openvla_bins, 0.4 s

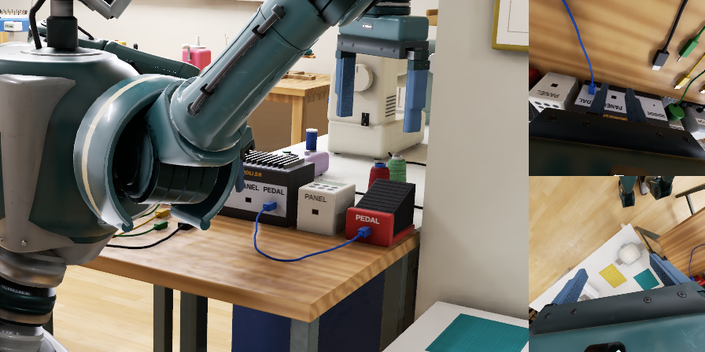R 138 -76 1077, -3 97 23, -58 -21 79, 110. L -65 14 1700, 14 85 51, -87 -14 47, 31. Base. Camera 501, 3 -97 -23

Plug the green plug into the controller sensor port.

128 128 128 128 128 128 255 61 133 128 128 127 127 71 128 128 128
